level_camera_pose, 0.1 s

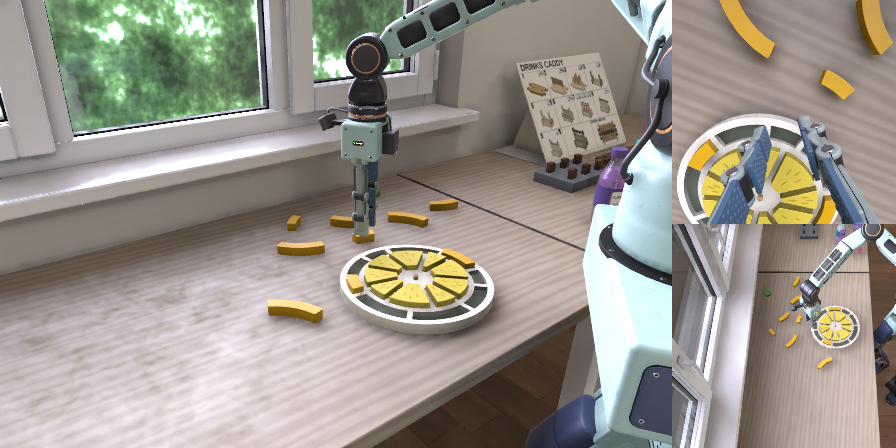R 51 382 847, 0 100 0, 35 0 94, 34. Base. Camera 466, 0 42 91, 100 0 0
R513596462500600500535500594034 B500500500

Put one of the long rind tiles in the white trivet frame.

R502596465500600500520500598034
